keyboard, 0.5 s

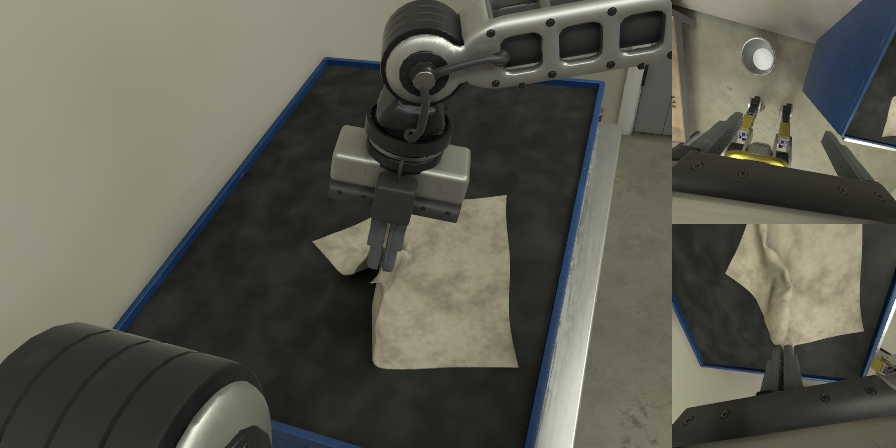R -8 441 444, -22 98 -1, 96 21 -19, 3. L -71 357 83, 0 100 0, 37 0 93, 110. Camera 557, -8 66 74, 99 12 0

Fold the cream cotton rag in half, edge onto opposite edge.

R> d40 f12 s9 q1 j4 z2
